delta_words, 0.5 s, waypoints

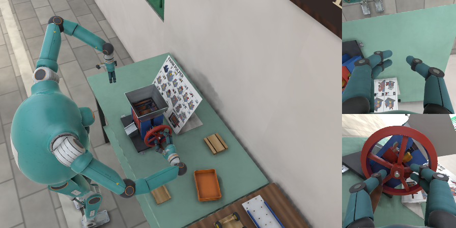R -6 1462 1019, -47 9 88, 52 -77 36, 51, tips 0 -36 146, 12 32 147, -12 32 147. L -321 1408 1433, 0 100 0, -29 0 96, 30, tips 0 24 145, 12 -22 146, -12 -23 146. Base. Camera 1581, 3 77 63, 100 -4 0

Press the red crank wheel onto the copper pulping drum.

R right 8 near 14 close 7t500506499i500499500m500497500 L right 0i500501500m500500500 B500500500
